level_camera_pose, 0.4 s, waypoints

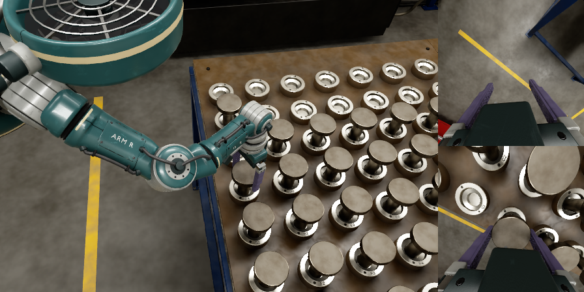R 90 801 498, -1 100 0, 56 0 -83, 76. L -452 788 994, 0 100 0, 81 0 -58, 80. Camera 895, 2 80 59, 100 -3 0
R523700374499600500556500417076 L387697499500600500581500442080

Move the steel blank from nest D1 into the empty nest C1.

R523690375500600500556500417063
